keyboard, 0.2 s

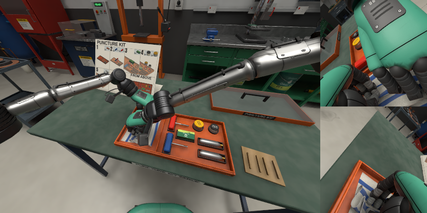R -89 395 246, 3 100 5, -94 1 33, 5, tips 15 38 123, 21 57 125, 4 59 125, -13 58 122, -28 60 110. L -59 394 347, 6 100 1, -97 6 23, 0, tips 16 -51 117, 20 -59 123, 4 -58 122, -13 -61 122, -28 -64 109. Base. Head 0 34. Camera 1265, 0 69 72, 100 0 0

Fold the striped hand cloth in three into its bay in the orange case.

R> d3 s1 l1 z14 thumb 0 -2 1 L> d3 f1 s1 thumb -3 18 9 index 0 -8 4 middle 0 -4 1 ring 0 -3 0 little 0 -2 0
